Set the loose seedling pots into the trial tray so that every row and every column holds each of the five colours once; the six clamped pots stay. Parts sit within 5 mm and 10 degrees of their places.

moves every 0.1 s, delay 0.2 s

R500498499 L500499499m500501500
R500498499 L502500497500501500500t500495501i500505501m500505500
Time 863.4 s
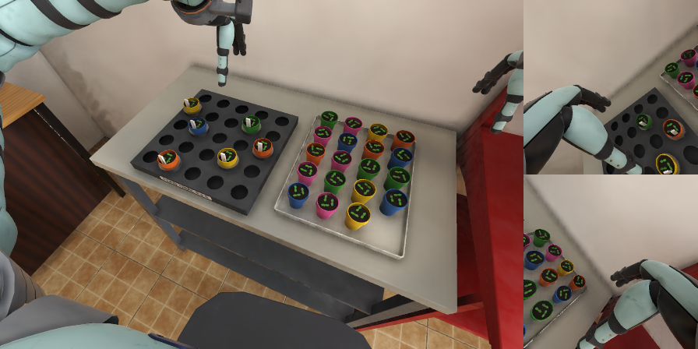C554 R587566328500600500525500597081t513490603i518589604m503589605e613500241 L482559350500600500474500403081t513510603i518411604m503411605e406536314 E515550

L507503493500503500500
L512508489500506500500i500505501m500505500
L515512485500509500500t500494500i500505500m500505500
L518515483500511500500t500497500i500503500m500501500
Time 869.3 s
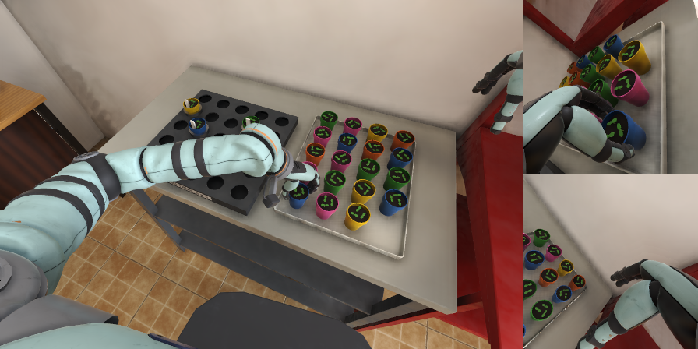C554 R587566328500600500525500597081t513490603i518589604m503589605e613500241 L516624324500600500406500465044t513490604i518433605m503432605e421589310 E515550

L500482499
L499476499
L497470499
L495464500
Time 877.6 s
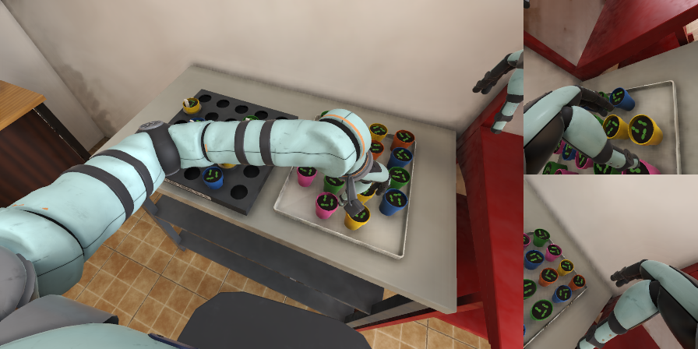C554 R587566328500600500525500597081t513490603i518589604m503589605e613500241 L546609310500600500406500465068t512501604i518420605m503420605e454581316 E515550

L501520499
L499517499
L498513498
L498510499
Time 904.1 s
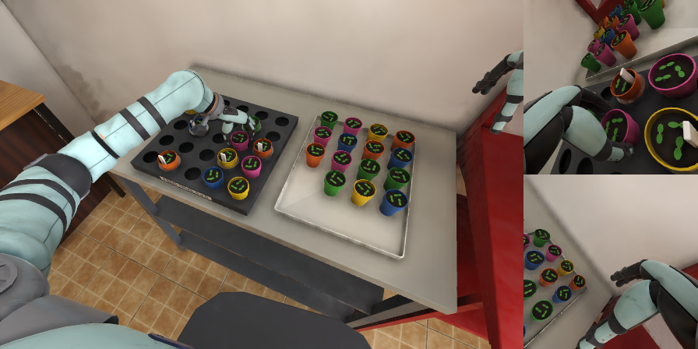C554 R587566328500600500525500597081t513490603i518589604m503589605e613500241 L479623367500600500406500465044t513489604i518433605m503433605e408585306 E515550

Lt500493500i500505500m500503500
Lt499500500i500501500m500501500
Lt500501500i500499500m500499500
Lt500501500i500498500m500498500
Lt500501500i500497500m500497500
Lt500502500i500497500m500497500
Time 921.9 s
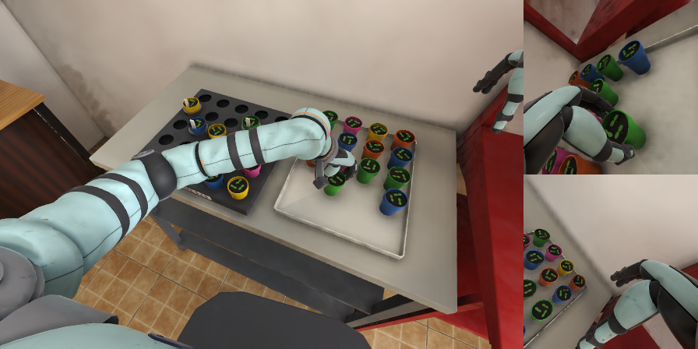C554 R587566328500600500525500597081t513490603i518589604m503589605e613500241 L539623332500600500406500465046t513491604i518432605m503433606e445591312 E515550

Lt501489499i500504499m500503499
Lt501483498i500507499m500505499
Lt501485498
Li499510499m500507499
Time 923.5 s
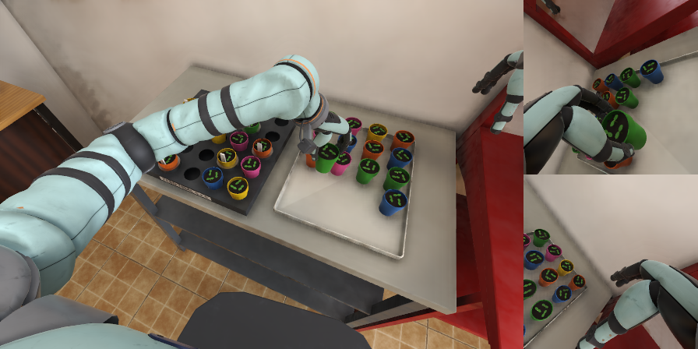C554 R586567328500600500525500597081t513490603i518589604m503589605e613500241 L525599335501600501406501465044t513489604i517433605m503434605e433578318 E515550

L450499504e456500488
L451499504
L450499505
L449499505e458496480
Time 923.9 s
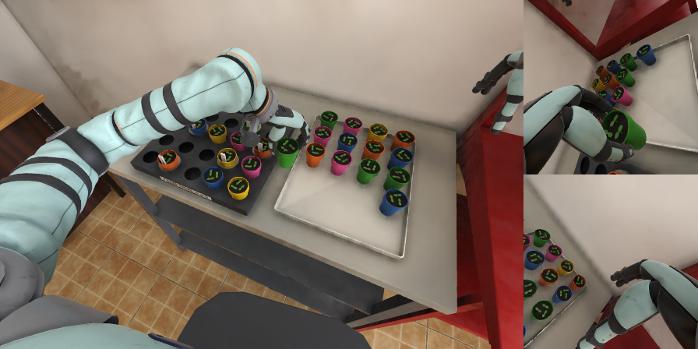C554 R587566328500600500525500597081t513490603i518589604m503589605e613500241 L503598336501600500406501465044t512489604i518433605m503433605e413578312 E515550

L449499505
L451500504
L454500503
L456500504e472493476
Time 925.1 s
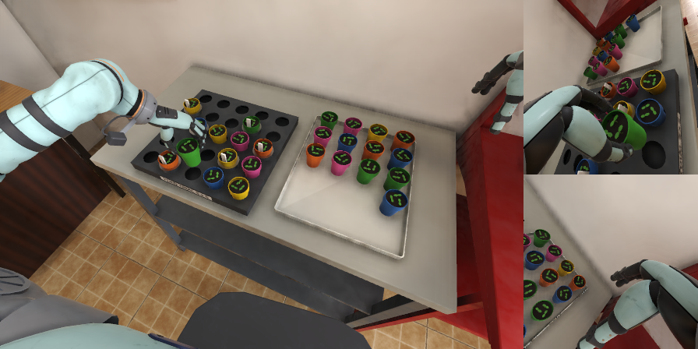C554 R587566329500600500525500597081t513490603i518589604m503589605e613500242 L451606342501600500406501465044t513489604i518433605m503433605e379573284 E515550

L496519499
L500518498
L501516498
L501513499
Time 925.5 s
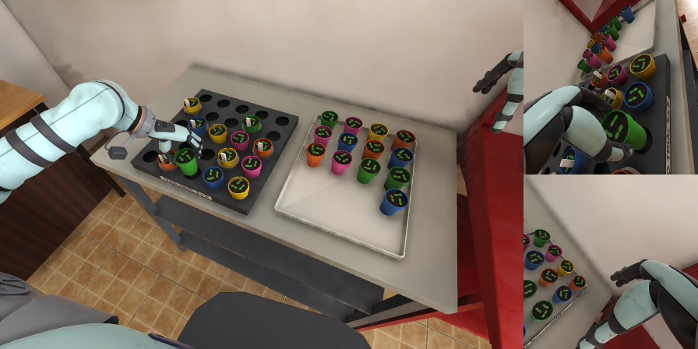C554 R587566328500600500525500597081t513490603i518589604m503589605e613500241 L449615342501600500406501465044t513489604i518433605m503434605e379578281 E515550

L501511499
L501510499
L500508499
L500505499
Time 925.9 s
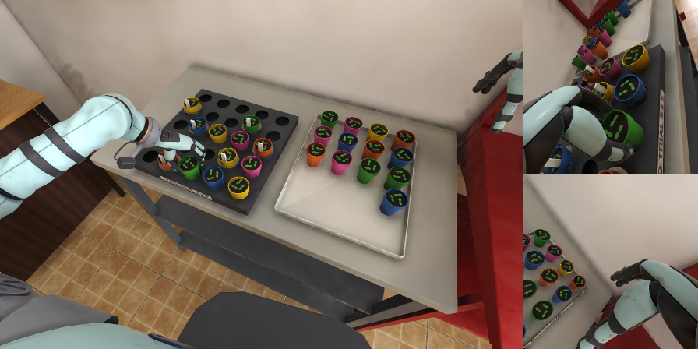C554 R587566328500600500525500597081t513490603i518589604m503589605e613500241 L449621342500600500406500465044t513489604i518433605m503434605e380582280 E515550

L500503499
hold
hold
hold
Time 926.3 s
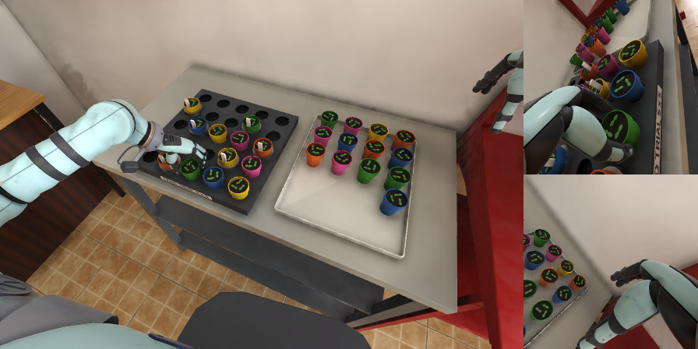C554 R587566328500600500525500597081t513490603i518589604m503589605e613500242 L449623342500600500406500465044t513489604i518433605m503434605e381583280 E515550

Lt500489499i500506500m501504499
Lt500496500i500502500m500502500
Lt500501500i500499500m500499500
Lt500501500i500499500m500499500
Lt500502500i500498500m500498500
Lt500502500i500498500m500498500
Lt500505500i500495500m500494500
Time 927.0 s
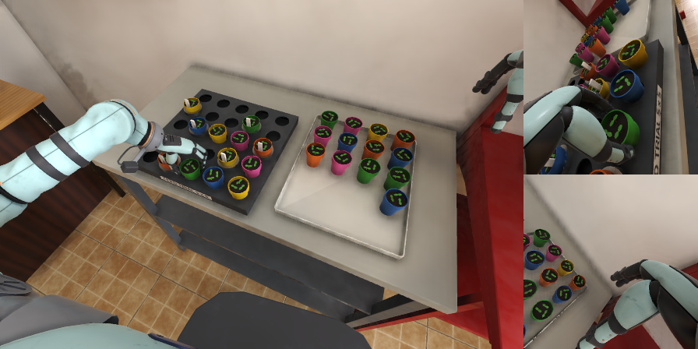C554 R587566328500600500525500597081t513490603i518589604m503589605e613500241 L449623342500600500406500465048t513492604i518431605m503432605e381583279 E515550

Lt500510500i500490500m500489500
Lt500508500
hold
hold
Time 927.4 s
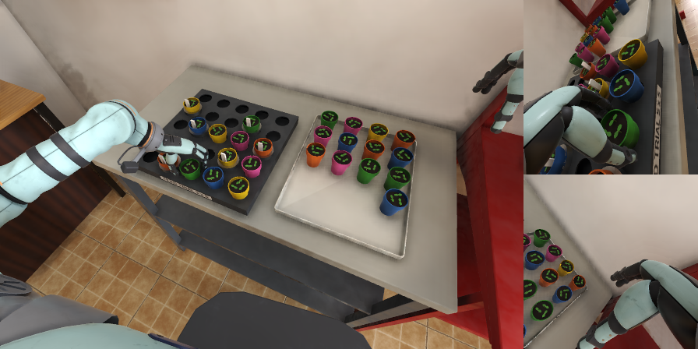C554 R587566328500600500525500597081t513490603i518589604m503589605e613500241 L449623342500600500406500465065t513500605i518422606m503422606e381583279 E515550

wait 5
L501499498
hold
hold
hold
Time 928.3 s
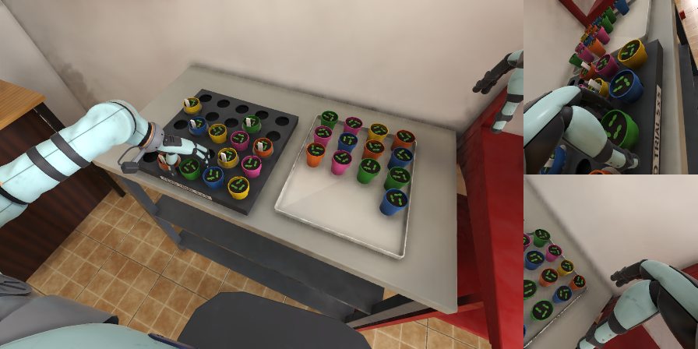C554 R587566328500600500525500597081t513490603i518589604m503589605e613500241 L449624342500600500406500465068t512501604i518421605m503420605e381583279 E515550

L500492500
L500484500
L500479499
L502476499e499490506
L508471501
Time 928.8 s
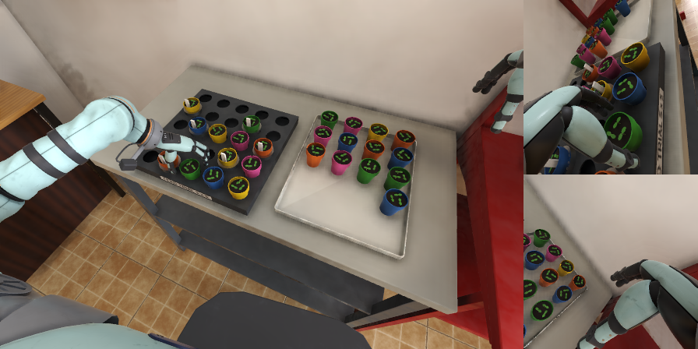C554 R587566328500600500525500597081t513490603i518589604m503589605e613500241 L449619342500600500406500465068t513501604i518421605m503420605e380579280 E515550

L515469502
L527473504
L538479506
L544487506
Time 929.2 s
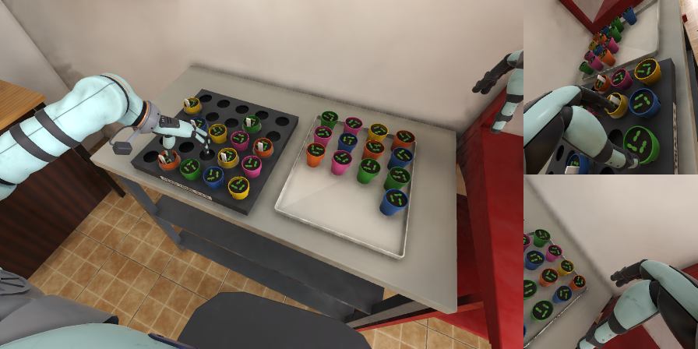C554 R587566329500600500525500597081t513490603i518589604m503589605e613500242 L454608343500600500406500465068t512501604i518421605m503420605e382575288 E515550

L546494506e532511529
L548497506
L548497506
L547498505
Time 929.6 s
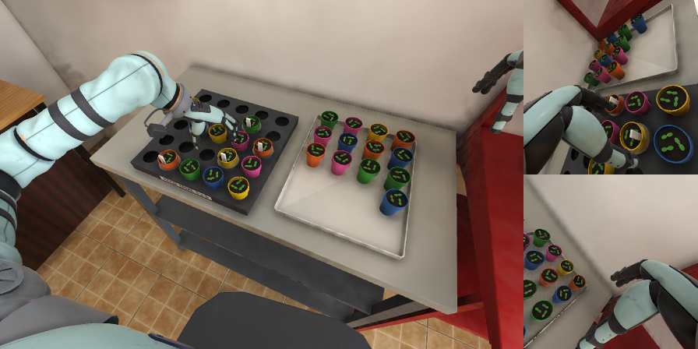C554 R587566328500600500525500597081t513490603i518589604m503589605e613500241 L474603346500600500406500465068t513501604i518421605m503420605e396577301 E515550

L547499505
L548499505
L548499505e544506516
L546499506
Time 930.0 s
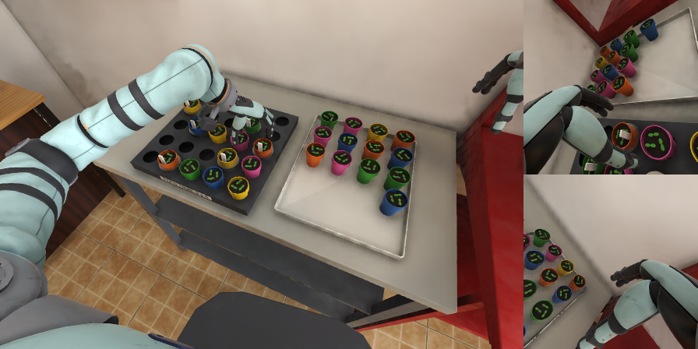C554 R587566328500600500525500597081t513490603i518589604m503589605e613500241 L495603350500600499406500465068t513501604i518421605m503420605e413579312 E515550

L544500507
L540503506
L536507505
L530512504
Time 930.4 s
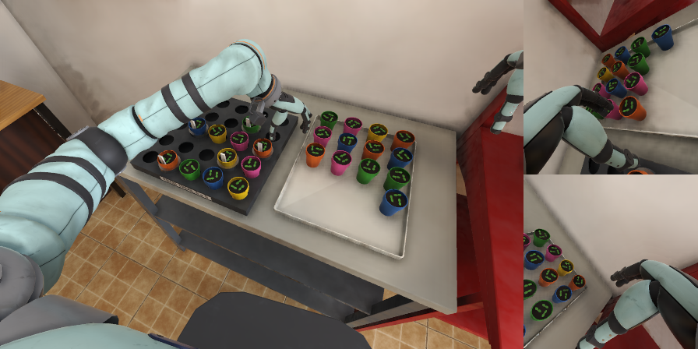C554 R587566328500600500525500597081t513490603i518589604m503589605e613500241 L515603353500600499406499465068t513501604i518421605m503420605e431579317 E515550

L524517503
L516520502
L508522501
L503522500
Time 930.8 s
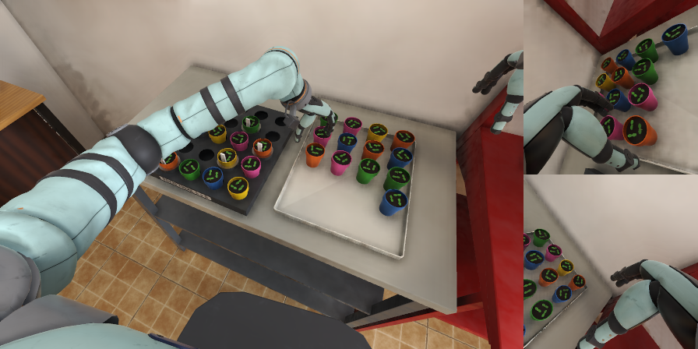C554 R587566328500600500525500597081t513490603i518589604m503589605e613500241 L528610355500600499406500465068t513501604i518421605m503420605e442581317 E515550

L501520499
L500516499
L499512499
L499509499
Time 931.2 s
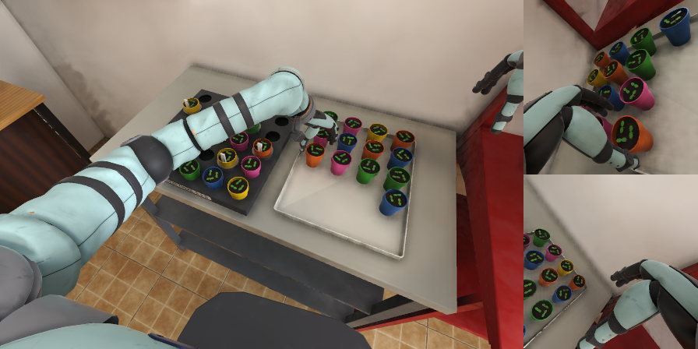C554 R587566328500600500525500597081t513490603i518589604m503589605e613500241 L530620355500600500406500465068t513501604i518421605m503420605e444586314 E515550

L499506499
L499503499
hold
hold
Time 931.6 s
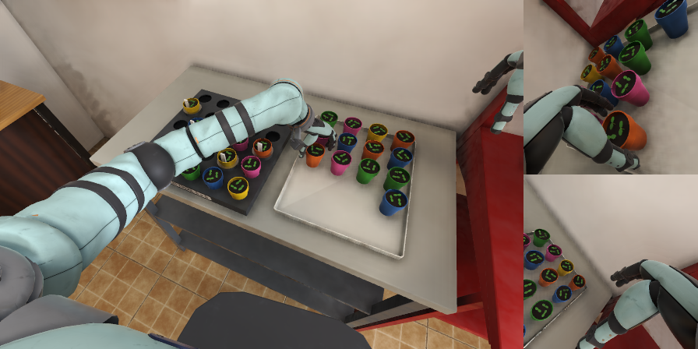C554 R587566328500600500525500597081t513490603i518589604m503589605e613500241 L530624356500600500406500465068t513501604i518421605m503420605e444587314 E515550

hold
hold
L499498499
L498498499
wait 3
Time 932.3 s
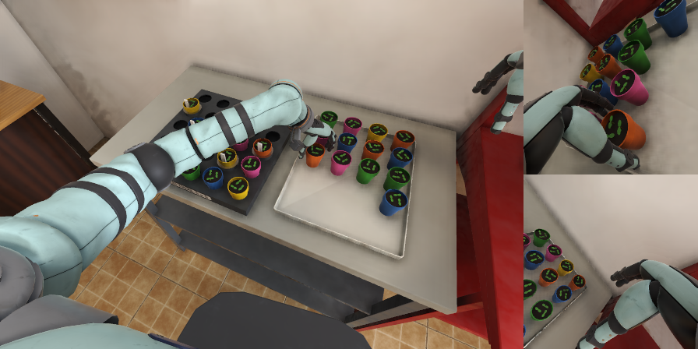C554 R587566328500600500525500597081t513490603i518589604m503589605e613500241 L530624356500600500406500465068t513501604i518421605m503420605e444587314 E515550

Lt500495500i500504500m500505500
hold
Lt500495500i500504500
Lt500495500i500505500m500505500
Lt500495500m500505500
Lt500495500i500505500m500505500
Lt500496500i500505500m500505500
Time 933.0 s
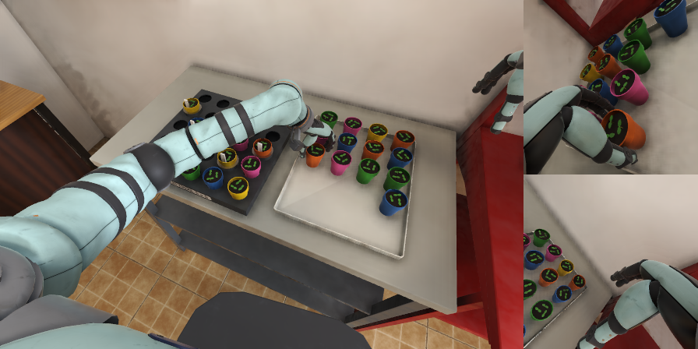C554 R587566328500600500525500597081t513490603i518589604m503589605e613500241 L530624356500600500406500465056t513495605i518427605m503427605e444587314 E515550

Lt500496500i500505500m500505500
Lt500496500i500505500m500505500
Lt500501500i500501500m500501500
Lt500495500i500503500m500501500
Lt500489499i500505499m500503499
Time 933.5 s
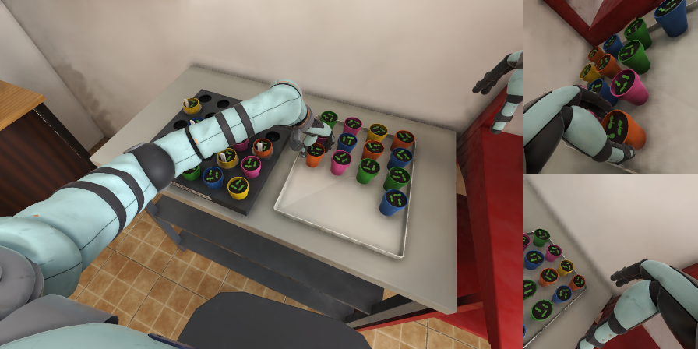C554 R587566328500600500525500597081t513490603i518589604m503589605e613500241 L530624356500600500406500465045t513490605i518433605m503433606e444587314 E515550

Lt501484498i499508499m501504499
Lt501486498
Lt501485498i499510499m501506499
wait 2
L499491499
L499484499
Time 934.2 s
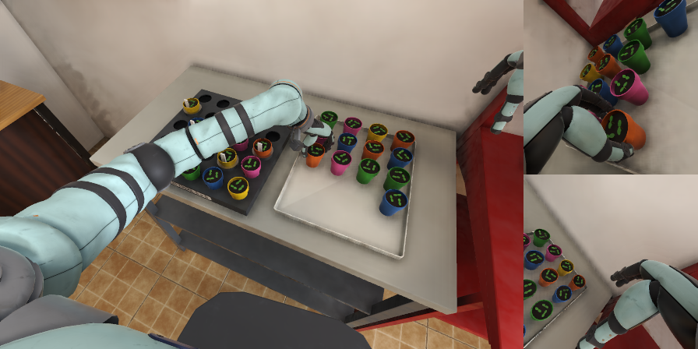C554 R587566328500600500525500597081t513490603i518589604m503589605e613500241 L530624356500600500406500465044t513489604i518433605m503433605e444587314 E515550

L499478499
L498473500
L496467501500498500500
L493464502500496500500
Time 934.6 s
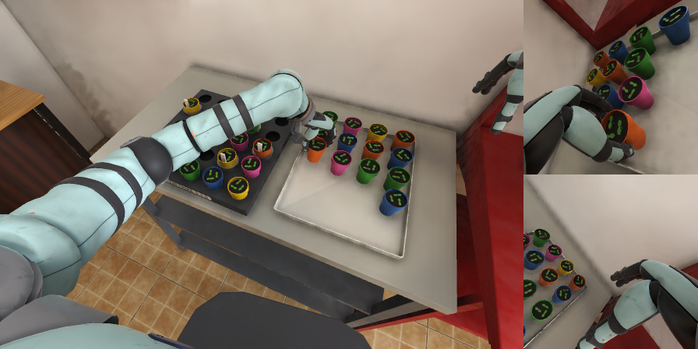C554 R587566328500600500525500597081t513490603i518589604m503589605e613500241 L530615356500600500406500465044t513489604i518433605m503433605e443583316 E515550

L481464503500492500500
L468468504500487500500
L459479506499484500500e469495500
L454490507499483500500
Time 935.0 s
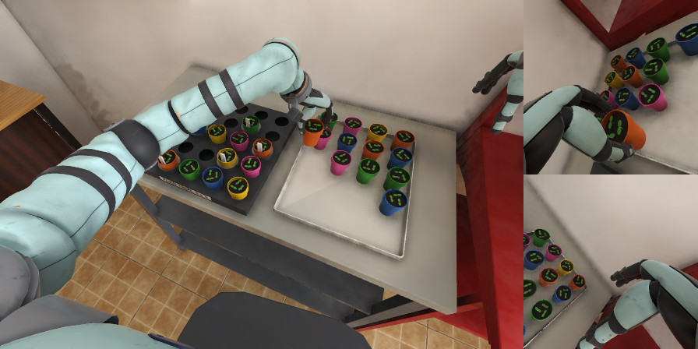C554 R586566328500600500525500597081t513490603i518589604m503589605e613500241 L521600357500600501412501453044t513489604i518433605m503433605e435576319 E515550

L453496506500482500500
L455498506500482500500
L457499507500482501500
L458499507499482501500
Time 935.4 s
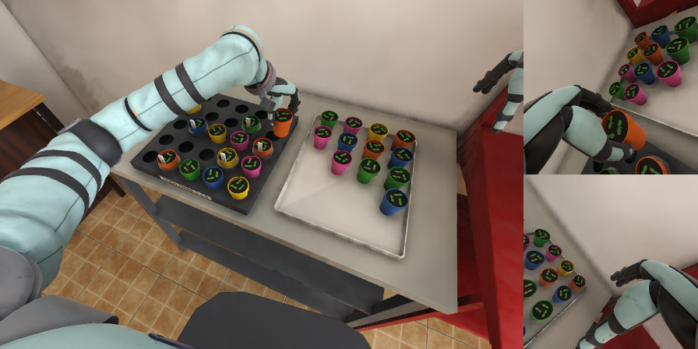C554 R587566328500600500525500597081t513490603i518589604m503589605e613500241 L502598360501600501427501431044t513489604i518433605m503433605e420576316 E515550

L459499506499482500500
L460499506500482500500
L461499506500482501500
L461499505500482501500e480497489
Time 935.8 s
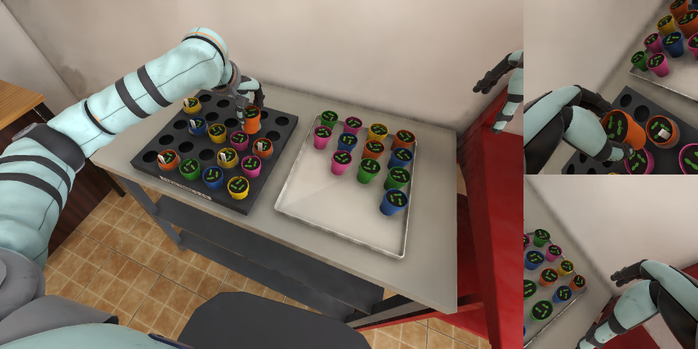C554 R587566328500600500525500597081t513490603i518589604m503589605e613500241 L484598363501600500449501414043t513489604i518433605m503433605e407574311 E515550

L460498505500482500500
L460498504500482500500
L460499505500482501500
L460499506500482501500
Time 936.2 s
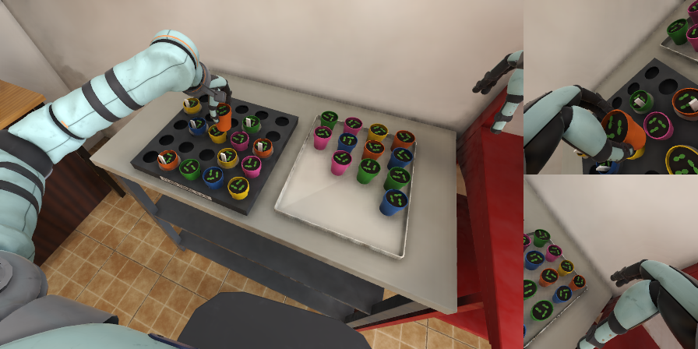C554 R587566328500600500525500597081t513490603i518589604m503589605e613500241 L466598366501600500475501403043t513489604i518433605m503433605e397571306 E515550

L458499507500482500500
L456499507500483500500
L458499507500484501500
L461500506500485501500
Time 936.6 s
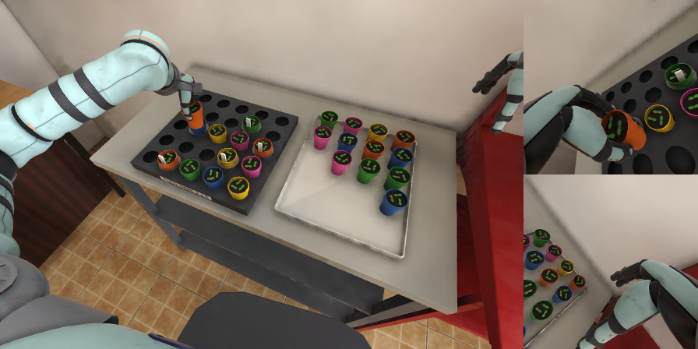C554 R587566328500600500525500597081t513490603i518589604m503589605e613500241 L447598369501600500502500400043t513489604i518433605m503433605e389567300 E515550

L465505505500487501500
L469509505500488500500
L475514503500490500500
L481518501500491501500
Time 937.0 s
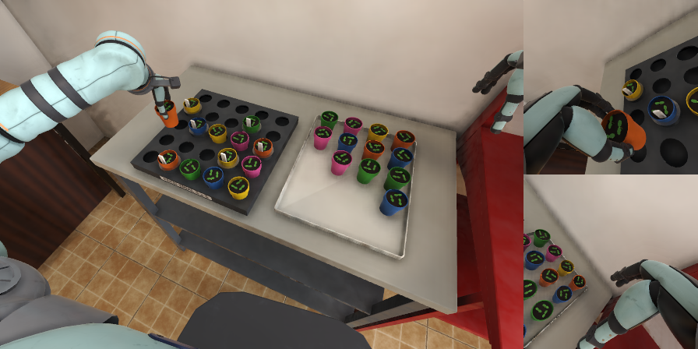C554 R587566328500600500525500597081t513490603i518589604m503589605e613500241 L431601372501600500523500403043t513489604i518433605m503433605e384565295 E515550

L488520501500493501500
L493522500500495500500
L497521499
L498519499
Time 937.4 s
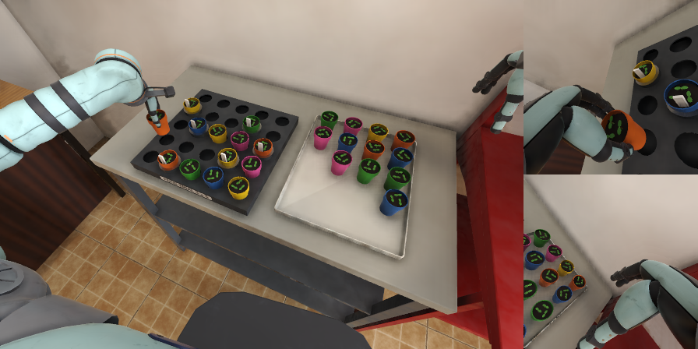C554 R587566328500600500525500597081t513490603i518589604m503589605e613500241 L425611373501600500534500406043t513489604i518433605m503433605e384569293 E515550

L500515499
L501513498
L501512498
L501509499
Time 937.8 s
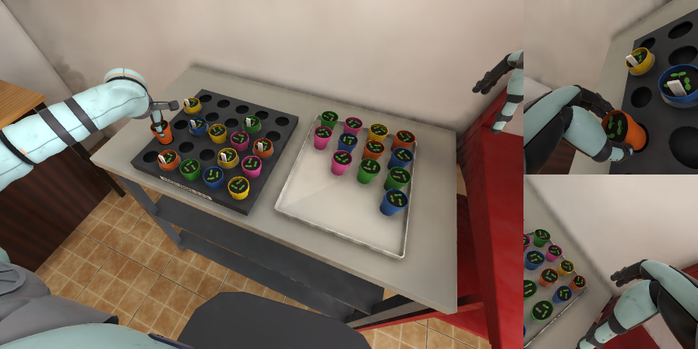C554 R587566328500600500525500597081t513490603i518589604m503589605e613500241 L424619373501600500534500406043t513489604i518433605m503433605e385573293 E515550

L501506499
L500504498
hold
L500499499
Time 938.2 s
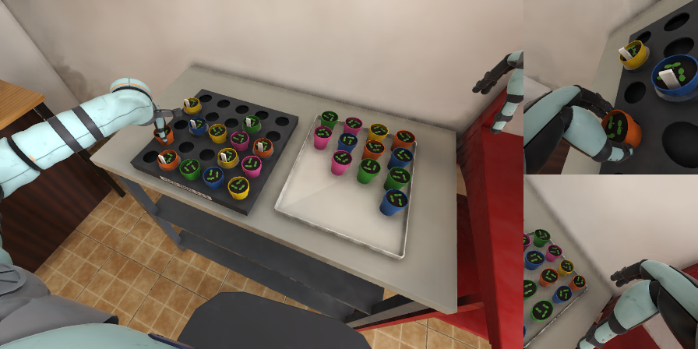C554 R587566328500600500525500597081t513490603i518589604m503589605e613500241 L424623373501600500534500406043t513489604i518433605m503433605e385575292 E515550

hold
hold
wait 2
L501498499
hold
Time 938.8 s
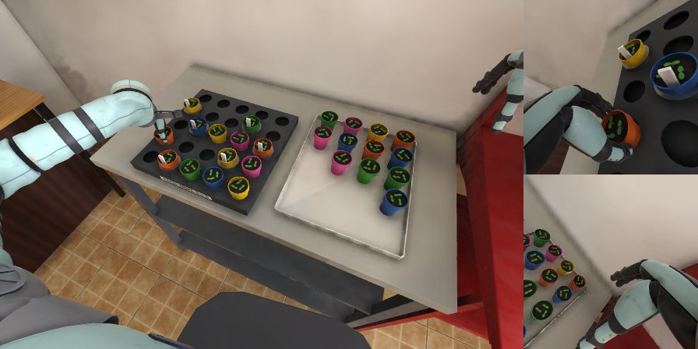C554 R587566328500600500525500597081t513490603i518589604m503589605e613500241 L425623373501600500534500406043t513489604i518433605m503433605e385575292 E515550

hold
Lt500489499i500507499m500505499
Lt500496500i500502500m500502500
Lt500501500i500499500m500499500
Lt500501500m500498500
Lt500502500i500498500m500498500
Lt500502500i500497500m500497500
Lt500505500i500494500m500494500
Lt500509500i500490500m500490500
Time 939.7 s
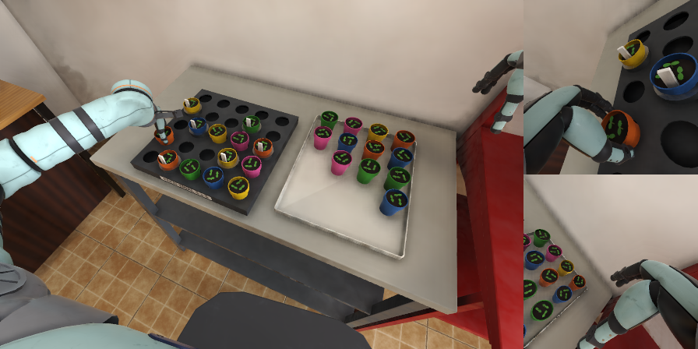C554 R587566328500600500525500597081t513490603i518589604m503589605e613500241 L425623373501600500534500406049t513492605i518431605m503431606e385575292 E515550

hold
hold
hold
hold
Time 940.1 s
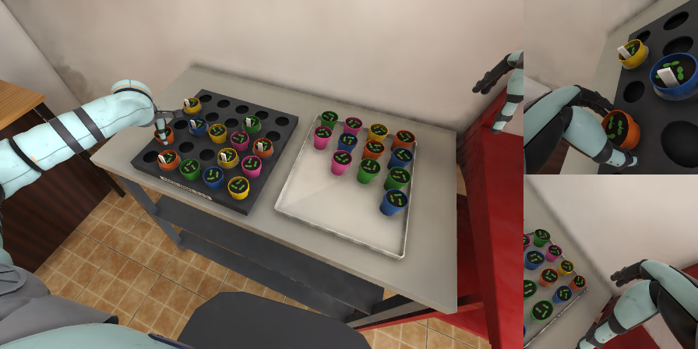C554 R587566328500600500525500597081t513490603i518589604m503589605e613500241 L425623373501600500534500406068t513501605i518421605m503421606e385575292 E515550

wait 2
L501492499
L501485499
L502479499
L503474499
L509470497500502500500
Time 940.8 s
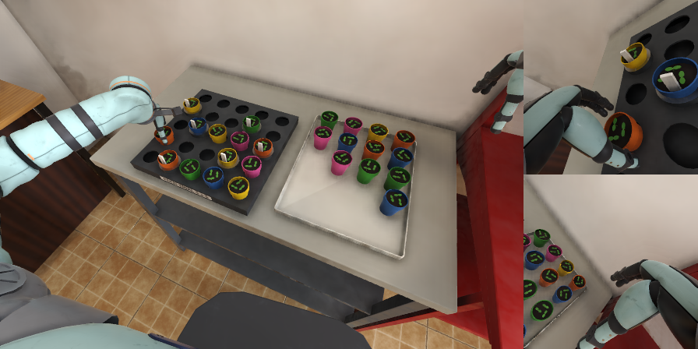C554 R587566328500600500525500597081t513490603i518589604m503589605e613500241 L425619373501600500534500406068t513501605i518421605m503421606e385572293 E515550

L518468494500505500500
L530474492500509500500
L541483491500512500500
L547491491500515500500
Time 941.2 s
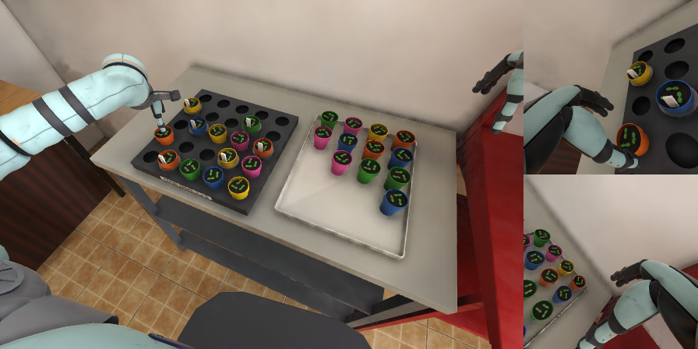C554 R587566328500600500525500597081t513490603i518589604m503589605e613500241 L431607372501600500529500404068t513501605i518421605m503421606e386568296 E515550

L548496491500517500500
L547498490500517500500
L546498490500518500500
L545497490500518499500
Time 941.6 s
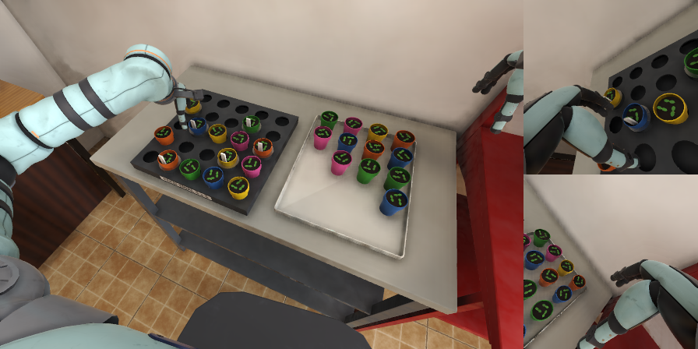C554 R587566328500600500525500597081t513490603i518589604m503589605e613500241 L451604368500600500506500400068t513501605i518421605m503421606e393571302 E515550

L543497489500518499500
L542497489500518499500
L542499490500518500500
L541499491500518500500
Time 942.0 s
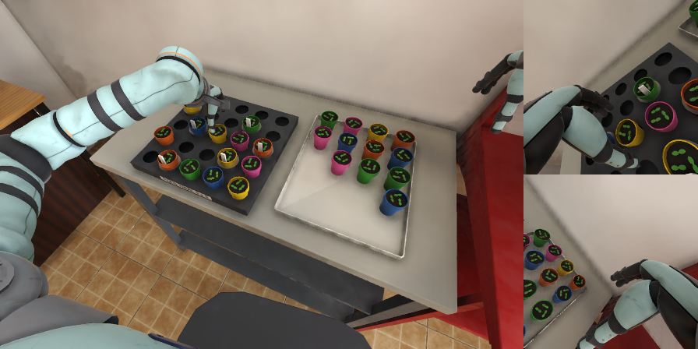C554 R587566328500600500525500597081t513490603i518589604m503589605e613500241 L471604364500600500478500402068t513501605i518421605m503421606e402575308 E515550

L540498491500518499500
L541498490500518499500
L542499489500518499500
L543498490500518499500e531507508
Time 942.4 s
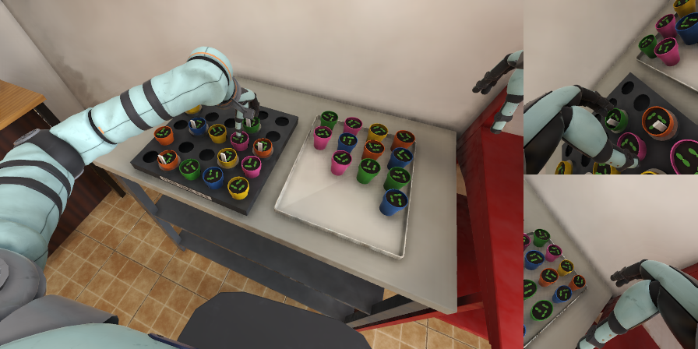C554 R587566328500600500525500597081t513490603i518589604m503589605e613500241 L490603360500600500452500412068t513501605i518421605m503421606e413577313 E515550

L543499490500518500500
L544498490501518500500
L545497491501518499500
L545498490500517499500
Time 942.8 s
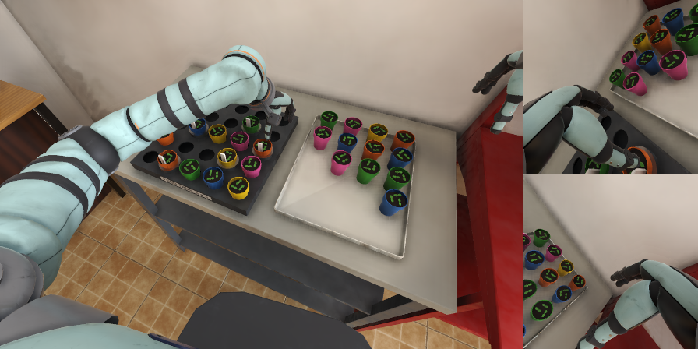C554 R587566328500600500525500597081t513490603i518589604m503589605e613500241 L510604357499600500429499429068t513501605i518421605m503421606e428578317 E515550

L543499489500516499500
L541501489500514499500
L537504491500512499500
L531509492501510499500
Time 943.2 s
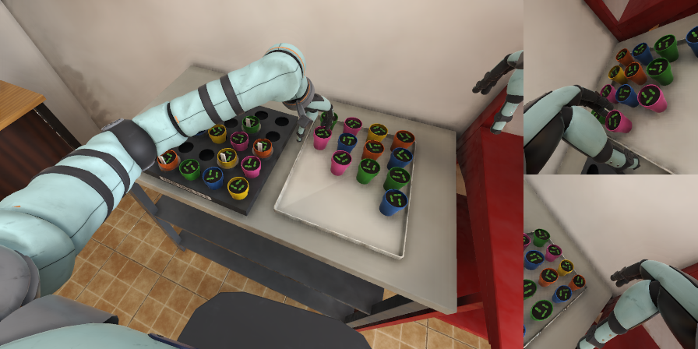C554 R587566328500600500525500597081t513490603i518589604m503589605e613500241 L530604352500600500413500450068t513501605i518421605m503421606e444577319 E515550

L524515492501508499500
L516519494500506500500
L510522496500503500500
L504522498
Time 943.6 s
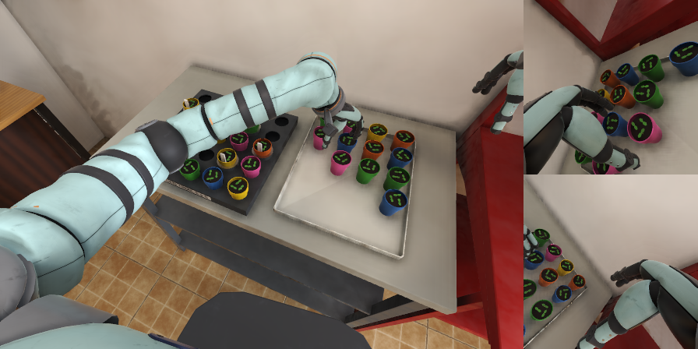C554 R587566328500600500525500597081t513490603i518589604m503589605e613500241 L543610349500600500407500464068t513501605i518421605m503421606e454579317 E515550

L500520498
L499516499
L499512499
L499510499
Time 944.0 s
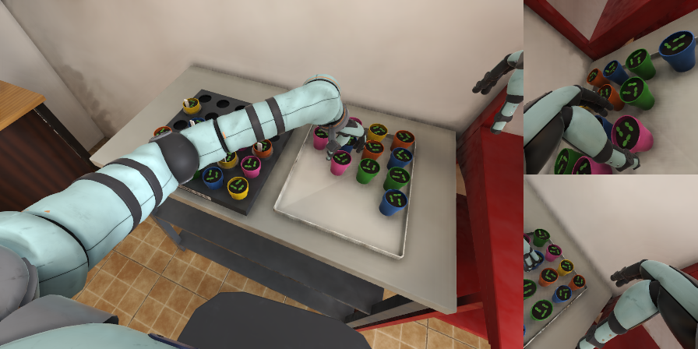C554 R586566328500600500525500597081t513490603i518589604m503589605e613500241 L546620349500600500406500465068t513501605i518421605m503421606e456583314 E515550

L499507499
L499503499
hold
hold
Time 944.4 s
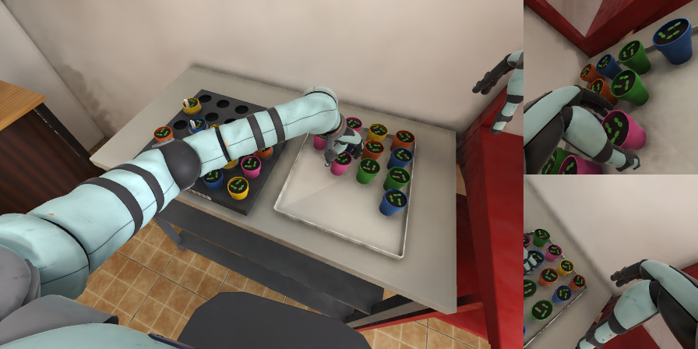C554 R587566328500600500525500597081t513490603i518589604m503589605e613500241 L546624349500600500406500465068t513501605i518421605m503421606e456585313 E515550

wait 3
L498498499
hold
L498498500
hold
hold
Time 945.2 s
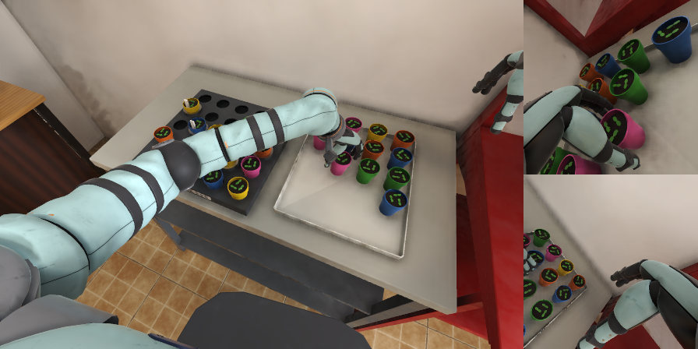C554 R587566328500600500525500597081t513490603i518589604m503589605e613500241 L546624349500600500406500465068t513501605i518421605m503421606e456585313 E515550

Lt500498500i500502500m500502500
Lt500495500i500504500m500504500
Li500504500m500505500
Lt500496500i500504500m500505500
Lt500496500i500505500m500505500
Lt500496500m500505500
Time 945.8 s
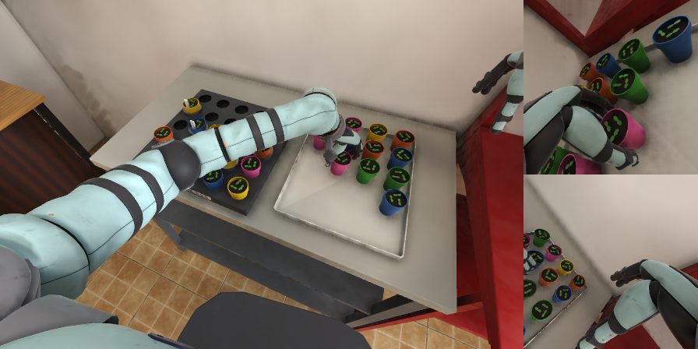C554 R587566328500600500525500597081t513490603i518589604m503589605e613500241 L546624349500600500406500465060t513497605i518424605m503425606e456585313 E515550

Lt500496500i500505500m500505500
Lt500496500i500505500m500505500
Lt500496500i500505500m500506500
Lt500496500i500505500m500506500
